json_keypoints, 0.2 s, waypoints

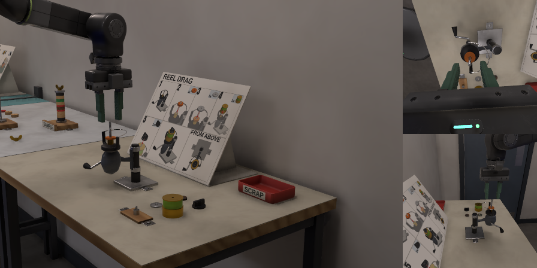R 620 227 200, 0 0 -100, 95 31 0, 39. Camera 364 -1087 469, 35 91 -23, 93 -36 1
{"arm": {"points": [619.7, 227.5, 320.0, 591.9, 218.2, 200.0, 647.5, 236.6, 200.0]}}

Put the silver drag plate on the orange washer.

{"arm": {"points": [627.4, 211.8, 334.0, 599.6, 202.5, 214.0, 655.2, 220.9, 213.9]}}
